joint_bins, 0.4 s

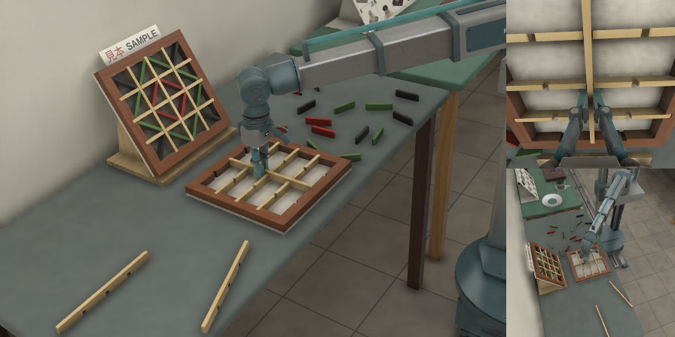R joints 44 83 148 159 0 -83 -134, 596 -530 32, 0 -1 -100, 100 1 0, 7. Torso joints 647. Camera 1592 309 910, -63 -54 -56, -61 79 -9

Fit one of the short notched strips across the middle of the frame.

128 128 128 128 128 128 128 0 128
